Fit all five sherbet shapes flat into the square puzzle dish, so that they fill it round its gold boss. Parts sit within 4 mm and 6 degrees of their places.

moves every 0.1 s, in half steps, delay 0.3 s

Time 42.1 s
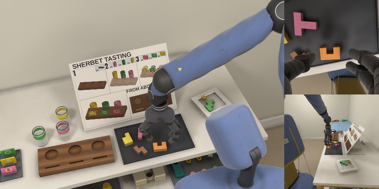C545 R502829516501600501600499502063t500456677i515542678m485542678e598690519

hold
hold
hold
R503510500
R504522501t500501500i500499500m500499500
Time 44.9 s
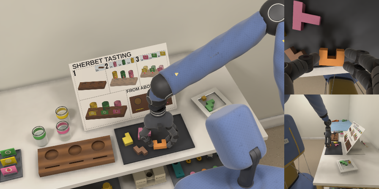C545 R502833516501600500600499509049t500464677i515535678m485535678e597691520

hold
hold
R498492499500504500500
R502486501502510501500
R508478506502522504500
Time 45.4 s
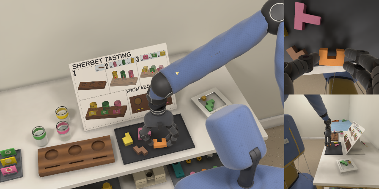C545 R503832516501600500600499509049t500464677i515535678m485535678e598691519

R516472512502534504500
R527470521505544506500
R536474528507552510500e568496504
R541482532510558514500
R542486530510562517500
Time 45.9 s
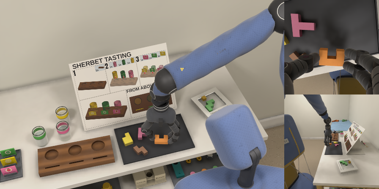C545 R506827519498600503599503485049t500464677i515535678m485535678e606690520

R541490532510566520500
R541492532509570521500e573512505
R541492532506572522500e566510503
R541492532504574522500e564514504
R540494533501576523500e560518506
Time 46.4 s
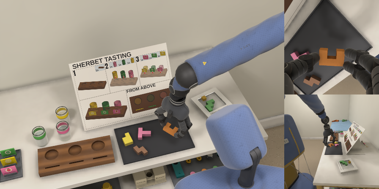C545 R517824528486598515573521434049t500464677i515535678m485535678e626692522

R540496534497576522500e555520505
R540496534493578520500e551518504
R540496533490578517500e545520505
R540496533489580519500e545520505
R539496535489580519500e545520505
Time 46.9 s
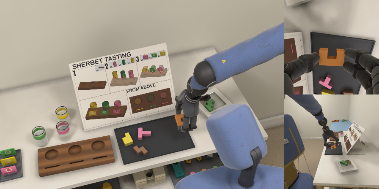C545 R528823537481595526509528404049t500464677i515535678m485535678e641696522

R540496533489582519500e544520504
R538498532488582521500e542522503
R539496535488580521500e543522501
R539498535487580518500e539522504
R539498535486580517500e535522503
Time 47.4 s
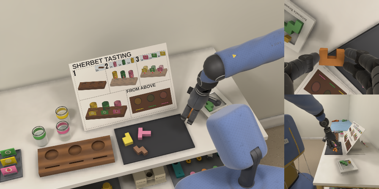C545 R539823547484595528438512423049t500464677i515535678m485535678e653701523

R539498535485580514500e531522505
R539498535482578512500e525522506
R538500537479576509500e521522508
R538500537480574508500e517522507
R539500538480574503500e515524510
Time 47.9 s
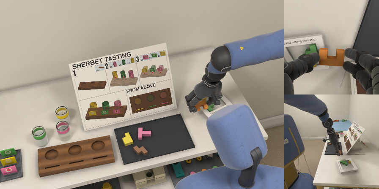C545 R550823556489596525402493484049t500464677i515535678m485535678e661706524

R540502536482570502500e511524513
R538504537480568500500e508524513
R539506535483564500500e499504502
R537510534485560497500e492492497
R534512532490554497500e496500502
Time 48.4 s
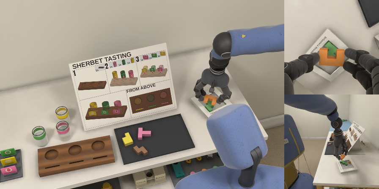C545 R561824566496599511413491549049t500464677i515535678m485535678e665711526

R529518528492548497500e505520511
R520522520496538499500e508526513
R512522511498526499500e505524513
R503516502498516499500e503516510
R500508497501508498500
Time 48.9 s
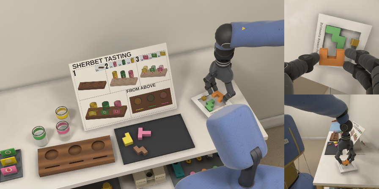C545 R570829574500600501445499583049t500464677i515535678m485535678e665713527

hold
hold
R498498499500500500500
hold
R498500499
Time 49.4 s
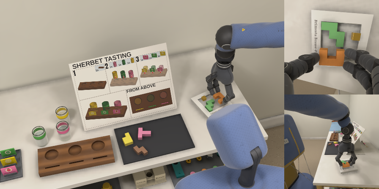C545 R571831574500600501451499587049t500464677i515535678m485535678e665715528

R497504498499502502500
R498508496
R498506496
hold
hold
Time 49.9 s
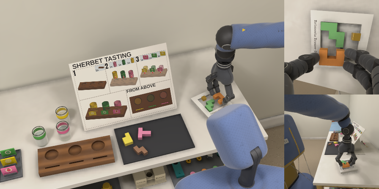C545 R571833574500600500452500588049t500464677i515535678m485535678e665716529

R498498499
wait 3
R498498499
R498502499
R498504499
R498506499
R498508499
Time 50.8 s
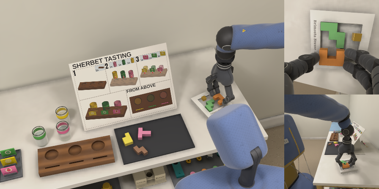C545 R571833574500600500452500588049t500464677i515535678m485535678e665716529

R500508497
R500506497
hold
hold
R497498498
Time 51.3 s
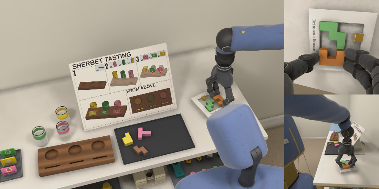C545 R571836574500600500452500588049t500464677i515535678m485535678e665718530

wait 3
Rt500504499i500497500m500497500
Rt500501500i500499500m500499500
Rt500498500i500501500m500501500
Rt500497500i500503500m500503500
Rt500497500i500503500m500504500
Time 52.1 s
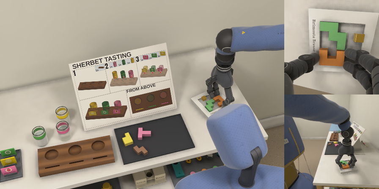C545 R571836574500600500452500588050t500464677i515536678m485536678e665718530

Rm500503500
hold
Rt500499500
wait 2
R498486499
R495472497500498500500
R476448485506492502500t500499500e493470485
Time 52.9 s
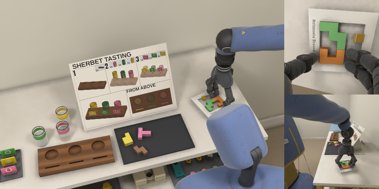C545 R571836574500600500452500588057t500460677i515539678m485540678e665718530

R450434470515484503500t500496500i500503500m500503500e488456479
R423436450527476507500e489456477
R403454433539468511500i500503500e489468485
R394476429538462512500e475476494
R389490428530458509500e455484505
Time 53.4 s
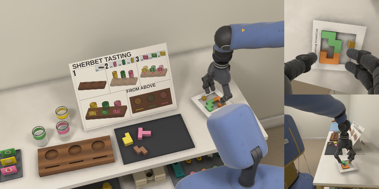C545 R562824569496599511443489582062t500457677i515541678m485541678e663709525

R386498433518454503500e432490516
R382502435507454497500e416492521
R381506439502454494500e403494522
R379508443497454490500e393498519
R381510447487456483500e377502518
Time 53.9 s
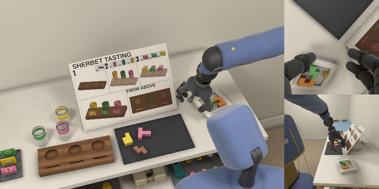C545 R532821552484594529419470550064t500456677i515542678m485542678e647703527

R381512454479458478500e359506515
R385518462475464477500e351512509
R392522469475468477500e348518502
R410528478481476482500e372522500
R433530484488482489500
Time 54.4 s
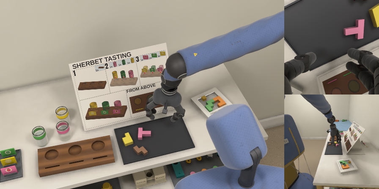C545 R502825539491599511402489518064t500456677i515542678m485542678e612702530

R460526491495488497500
R481518496
R494508498502498501500
hold
hold
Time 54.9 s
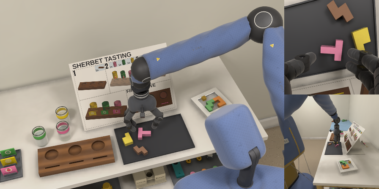C545 R486832535500600500400500503064t500456677i515542678m485542678e589707530

hold
R498498499
hold
R503508495500502500500
R507520493t500502500i500498500m500498500
R506526495500502500500t500503500
R502524497t500502500
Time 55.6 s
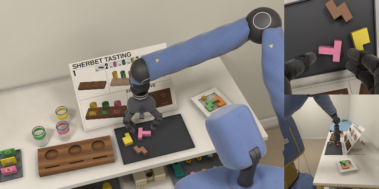C545 R486832535500600500400500503064t500456677i515542678m485542678e589708530

R501516496t500502500i500498500m500498500
R500508497
R500502497500500500500t500503500i500498500m500498500
Rt500501500i500499500m500499500
Rt500503500i500497500m500497500
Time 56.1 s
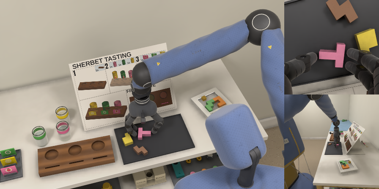C545 R487838535500600500400500505059t500459677i515540678m485540678e589711532

Rt500505500i500495500m500495500
Rt500505500i500495500m500495500
Rt500506500i500495500m500495500
Rt500503499i500498499m500498499
Rt500505498i500496499m500496499
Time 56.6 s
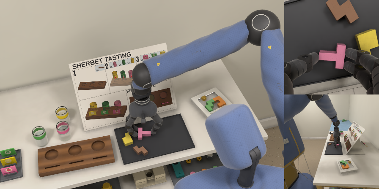C545 R487839535500600500400500505050t500463677i515536678m485536678e589712532

Rt500508497i500494498m500494498
R498492499i500494499m500494499
R498484499
R498474499t500508499i500494499m500494499e504484491
R500466497e504480488
R500472497e503486492
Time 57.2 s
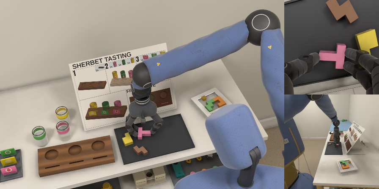C545 R487837535500600500400500505049t500464676i515536678m485536678e589711532

hold
hold
hold
R507490500
R520480502502500501500
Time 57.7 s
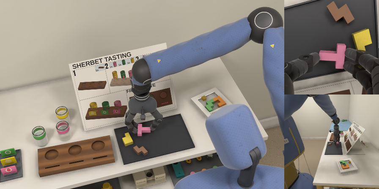C545 R487833535500600500400500505049t500464677i515536678m485536678e590708530

R548466512507494507500
R574460523515490513500e608468496
R597462533524484517500e639464491
R609472536532480518500e653472486
R614480540530476514500e648482483
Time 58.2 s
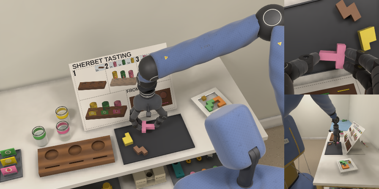C545 R496827538495600505400495501049t500464677i515536678m485536678e604703529

R615486543522476503500e632490481
R614490550513476492500e610494480
R610496556503474485500e589500482
R602502568491474479500e563506491
R595506578480476476500e533510499
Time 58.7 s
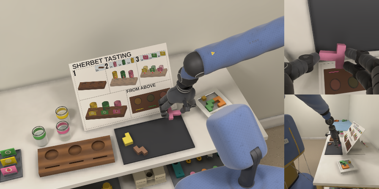C545 R526822549484596524403489478049t500464677i515536678m485536678e639698525

R582514585475478477500e505516511
R566520587474480481500e484518518
R546526573479486488500
R530530554489490492500
R517524532496494495500
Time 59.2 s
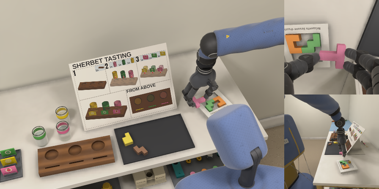C545 R549825567495600508409499459049t500464677i515536678m485536678e648699524

R505514513
R499506504
hold
hold
hold
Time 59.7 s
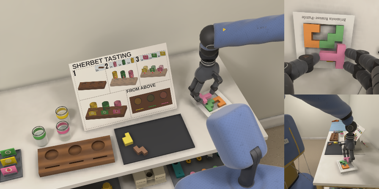C545 R555832578500600499412500453049t500464677i515536678m485536678e645704528

hold
hold
R498496496
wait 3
R502500497500498500500
R505504496
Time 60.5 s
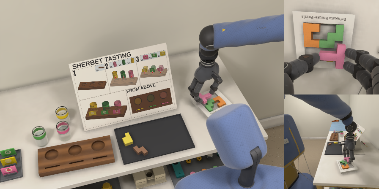C545 R555831578500600500412500453049t500464677i515536678m485536678e645704528

R505506496
R501504498
hold
R497498498
hold
hold
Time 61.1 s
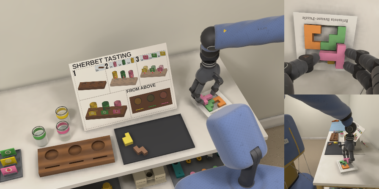C545 R556833577500600500412500452049t500464677i515536678m485536678e646705528

hold
R498498499
hold
R498502499
R500506497
R500508497
R498506499
R498506499
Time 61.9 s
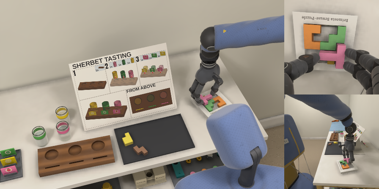C545 R556834577500600500412500452049t500464677i515536678m485536678e646705528

R497506498
R497504498
hold
hold
Rt500506499i500495499m500495499
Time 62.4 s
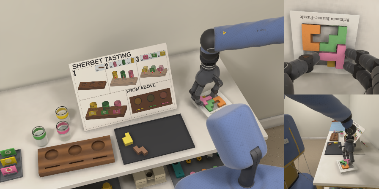C545 R556836577500600500412500452049t500464677i515536678m485536678e646707530

Rt500502500i500498500m500498500
Rt500499500i500501500m500501500
Rt500498500i500502500m500502500
Rt500497500i500504500m500504500
hold
hold
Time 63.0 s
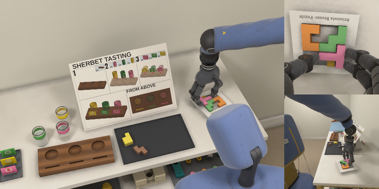C545 R556836577500600500412500452052t500462677i515537678m485537678e646707530

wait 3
R498488499e498494496
R496474495e499486492
R479452478506500502500t500499500e503474482
R460436457514500505500t500505500i500496500m500496500e509466474
R441438435525502510500t500506500i500495500m500495500e517464470
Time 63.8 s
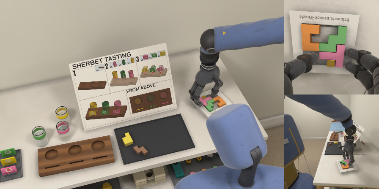C545 R556835577500600500412500452057t500460677i515540678m485540678e645705528

R423448423534504517500t500506500i500495500m500495500e517468473
R407466421534504522500t500505500i500495500m500495500e499480484
R397480424526502521500i500495500m500495500e475488497
R391494432513502517500t500503499i500498500m500498500e447498512
R388498437502502514500t500506498i500496499m500496499e430502516
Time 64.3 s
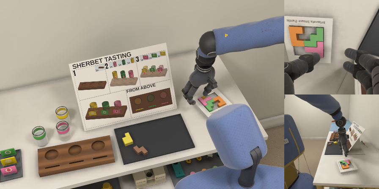C545 R542821564491598520411501454046t500466677i515535678m485535678e646696521

R387502441496502509500t500499500i500498500m500498500e420508519
R387506441494502508500t500498500i500499500m500499500e413512519
R386508443491502506500t500497501e406516519
R385508445487504501500e395518516
R384512446480504490500e375520509
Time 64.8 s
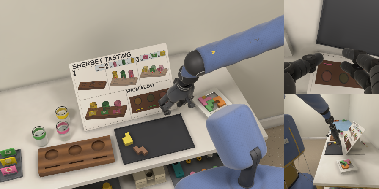C545 R516820549481594528410495456036t500471676i515530678m485530678e631695523

R384516446471502482500t500497500i500504500m500504500e356524503
R390522448470502476500e349530495
R402524452475504477500i500503500e353534489
R424530458484502484500m500501500e385534489
R448530466491502491500e421530493
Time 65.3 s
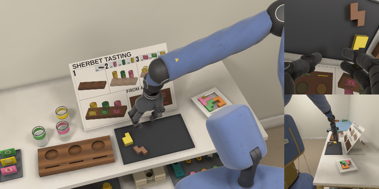C545 R483824533488599511408494461042t500467677i515532678m485532678e591700525

R473524479496500495500
R490516490498500499500
R498506496
hold
hold
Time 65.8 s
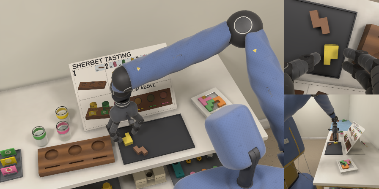C545 R468831525501600500407500462046t500465677i515534678m485534678e571706523

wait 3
R501498498
R504498498
hold
R501498498
hold
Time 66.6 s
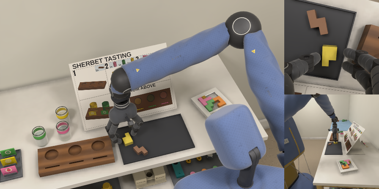C545 R468832525500600500407500463046t500465677i515534678m485534678e572706523

hold
R504512501
R507522500
R507526500t500503499i500498500m500498500
R503520500t500503500i500497500m500497500
R501514498t500502500i500499500m500499500
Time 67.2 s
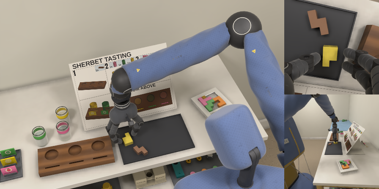C545 R469833525500600500407500463046t500465677i515534678m485534678e572707524

R500508497t500505499i500497499m500497499
Rt500501500i500499500m500499500
Rt500503500i500497500m500497500
Rt500500501i500500501m500500501
Rt500504500i500498500m500498500
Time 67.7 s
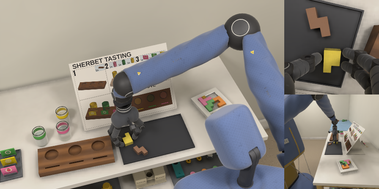C545 R470839525500600500407500463038t500470676i515531677m485531677e572710526

Rt500504500i500496500m500496500
Rt500505500i500495500m500495500
Rt500499500i500501500m500501500
Rt500503499i500499499m500499499
Rt500506498i500496499m500496499
Rt500508498i500494499m500494499
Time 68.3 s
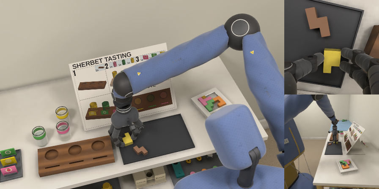C545 R470838525500600500407500463034t500473677i515529678m485529678e572710526

Rt500507498
R501490498t500507498i500494499m500494499
R501480498
R500470497
R500466497i500494498
R498476499e505486493
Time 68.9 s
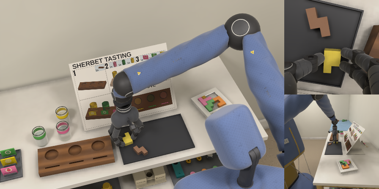C545 R470837525500600500407500463031t500474676i515528678m485527678e572709525

Re502494497
hold
hold
R510490500502498501500
R522480503503496502500
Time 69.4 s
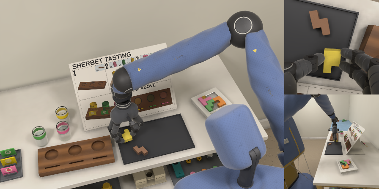C545 R469832525500600500407499463031t500474676i515527678m485527678e573706524

R551470514509486509500
R579466524516474516500e615460508
R603468532527462521500e647454504
R613474534535456523500e659458498
R618480538535450513500e652466490
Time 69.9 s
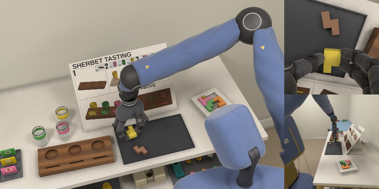C545 R479828528493600506412497453031t500474676i515527678m485527678e587700525

R620484542530446499500e632472484
R619488546524444487500e616476479
R617492549520442480500e602480477
R615494555517440476500e591484476
R615498560517438473500e585488477
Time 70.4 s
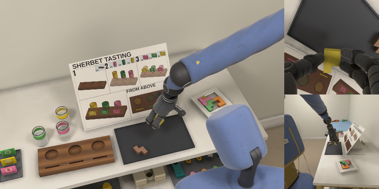C545 R506823538478594525438506422031t500474676i515527678m485527678e618692522

R609498568514440473500e577494479
R604502572508442471500e565500485
R598506583495442469500e545504493
R592508591482444467500e515508503
R581512593474450471500e487514515
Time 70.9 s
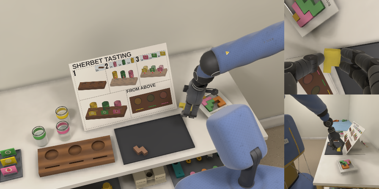C545 R540823556485595527497527404031t500474676i515527678m485527678e646688515

R572516588470456476500e475528531
R557520575477466484500e483546544
R540524558485476490500e488546541
R522520538493486495500e492534529
R509514519e498526520
